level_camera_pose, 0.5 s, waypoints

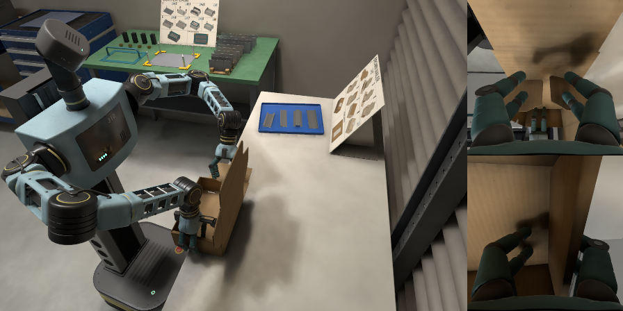R -176 866 545, -3 99 -12, -28 -13 -95, 40, tips 19 -28 131, 19 28 131, -19 28 131, -19 -28 131. L -78 839 804, -13 89 -43, 96 0 -28, 57, tips 18 36 131, 19 -37 131, -19 -37 131, -19 37 131. Base. Camera 1687, -4 67 74, 100 6 0
R456717386497599488472487405040t500500500i500500500m500500500r500500500 L480710451487589457596500472057t500500500i500500500m500500500r500500500 B500500500

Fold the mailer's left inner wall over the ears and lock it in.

R456718386496599487472486405045t500496501r500492501 L480710431487589457596500472057
